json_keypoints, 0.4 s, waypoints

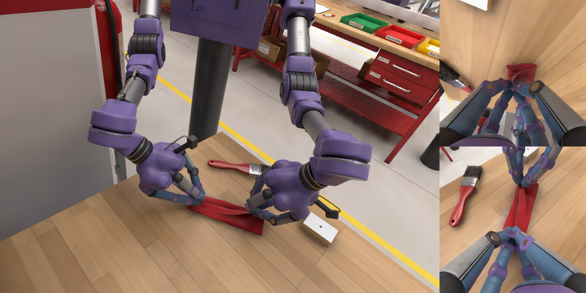R 699 99 938, -14 69 -71, 79 -35 -50, 1, tips 0 -10 183, 9 -1 183, 3 10 184, -6 1 182. L 696 258 948, -16 -40 -90, 79 50 -36, 5, tips 0 11 180, 13 -1 181, 0 -13 179, -14 0 179. Camera 1151 152 1506, -76 -3 -65, -18 97 16
{"right": {"points": [716.0, 15.7, 1023.1, 690.7, 102.8, 943.7, 707.1, 95.5, 933.2], "thumb": [0.0, -10.2, 182.7], "index": [9.0, -1.4, 183.3], "middle": [3.4, 10.3, 183.6], "ring": [-6.5, 1.3, 182.3]}, "left": {"points": [714.9, 305.3, 1056.9, 705.8, 263.6, 944.1, 686.3, 251.4, 952.8], "thumb": [0.0, 11.3, 180.2], "index": [13.4, -1.2, 180.8], "middle": [-0.3, -12.8, 179.2], "ring": [-14.1, 0.0, 179.0]}}

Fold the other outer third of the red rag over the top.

{"right": {"points": [715.9, 15.7, 1023.1, 691.0, 102.6, 943.5, 706.8, 95.6, 933.4], "thumb": [0.0, 24.4, 159.4], "index": [-38.7, 0.2, 148.9], "middle": [0.1, -37.0, 148.4], "ring": [39.2, -0.5, 149.3]}, "left": {"points": [716.6, 308.2, 1057.4, 705.7, 265.5, 945.4, 689.9, 255.6, 952.4], "thumb": [0.0, 3.9, 180.0], "index": [9.3, -0.4, 179.2], "middle": [0.0, -2.6, 180.7], "ring": [-4.3, -0.2, 180.6]}}
